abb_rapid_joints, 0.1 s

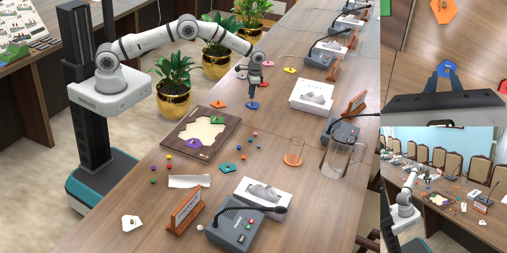R joints -40 62 56 0 62 3, 605 463 81, 0 0 -100, -61 79 0, 30. Torso joints 486. Base. Camera 1315 -1108 1105, -46 66 -59, 81 59 3
MoveAbsJ [-40.3,62.5,55.9,0.2,61.8,2.5], vmax, fine, tool0;
g_MoveTo 29.8;
Set_torso [486.2];
Set_base [0.0,0.0,0.0];

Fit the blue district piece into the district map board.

MoveAbsJ [-41.0,66.4,50.6,0.3,62.8,2.8], vmax, fine, tool0;
